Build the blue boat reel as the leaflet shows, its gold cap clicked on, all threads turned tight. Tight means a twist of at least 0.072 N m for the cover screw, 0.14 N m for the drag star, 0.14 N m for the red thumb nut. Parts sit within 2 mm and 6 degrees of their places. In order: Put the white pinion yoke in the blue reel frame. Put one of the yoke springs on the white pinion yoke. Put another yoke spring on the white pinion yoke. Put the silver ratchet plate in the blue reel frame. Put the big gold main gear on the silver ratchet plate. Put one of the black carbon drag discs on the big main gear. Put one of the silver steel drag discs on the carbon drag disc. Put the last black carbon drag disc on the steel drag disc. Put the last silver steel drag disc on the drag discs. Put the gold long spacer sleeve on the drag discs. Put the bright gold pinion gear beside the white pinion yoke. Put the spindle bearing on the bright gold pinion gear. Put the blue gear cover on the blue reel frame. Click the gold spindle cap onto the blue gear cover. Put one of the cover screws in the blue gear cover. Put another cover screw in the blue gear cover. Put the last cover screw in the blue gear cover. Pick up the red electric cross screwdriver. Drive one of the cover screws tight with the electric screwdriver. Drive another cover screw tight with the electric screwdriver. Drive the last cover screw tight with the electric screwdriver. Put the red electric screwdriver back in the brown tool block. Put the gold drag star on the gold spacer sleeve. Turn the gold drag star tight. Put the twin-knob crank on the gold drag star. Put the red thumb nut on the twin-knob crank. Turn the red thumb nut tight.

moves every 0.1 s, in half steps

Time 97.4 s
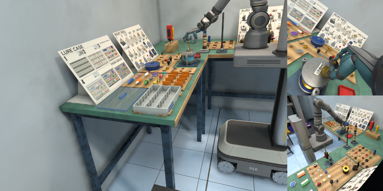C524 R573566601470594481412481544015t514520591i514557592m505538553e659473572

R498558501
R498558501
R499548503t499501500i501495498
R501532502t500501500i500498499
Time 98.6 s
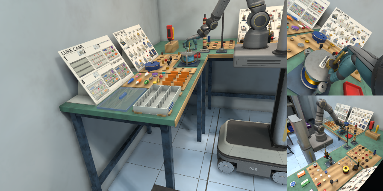C524 R573576601471594481412482544027t513512591i513565591m505537557e649475575

Rt500499500m500500505
Rt500503499
hold
hold
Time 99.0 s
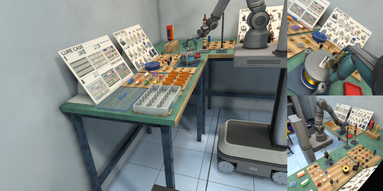C524 R573576601470594481412481544025t513513590i513565591m505537562e649475575

R500472500t500501500m500500501
R496444498500502500500i500499500
R481416479499508496500t500501500i500498500
R464408462498516494500i500499500
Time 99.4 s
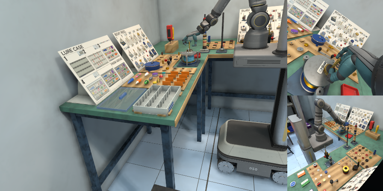C524 R572568600471594481413483546024t513514590i513564591m505537563e655473573

R456428457500516493500i500498500
R462458458501514494500i500501500
R468484471499512496500
R474500476499510496500
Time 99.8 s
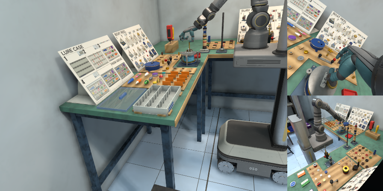C524 R566561594473595483416485553023t513515590i513564591m505537562e660472570

R476506475498508497500
R478506474499508496500e478504481
R478508474501508497500e475504471
R474510472501510497500
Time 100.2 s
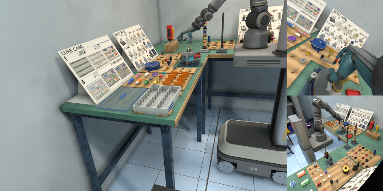C524 R563562590474595483418488556023t513515590i513564591m505537562e657473568

R460532459499516496500
R444558446499522491500
R434584436498528489500
R431598431497530488500
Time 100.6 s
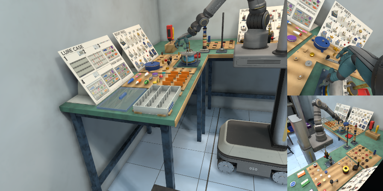C524 R555571582477596485425492566023t513515590i513564591m505537562e645477556

R431604431497530488500
R436606435495530489500
R450598447496524491500
R464584462495518493500e443566466
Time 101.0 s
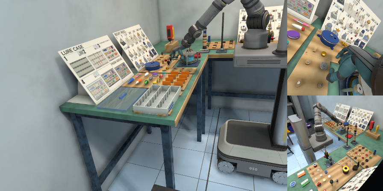C524 R545587573481597486435498576023t513515590i513564591m505537562e631490542

R480556477e464542483
Re481522494
hold
hold
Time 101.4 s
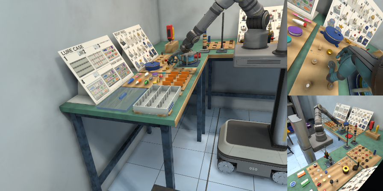C524 R543592571481597486438500578023t513515590i513564591m505537562e626495540

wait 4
R501498504
hold
hold
R499498503
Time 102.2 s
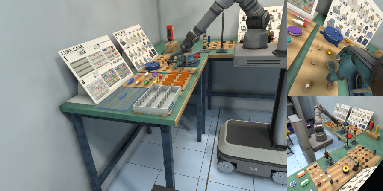C524 R543592571481597486438500578023t513515590i513564591m505537562e626495540

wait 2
R500510500500502500500
R500520500
R500520500
R498512501
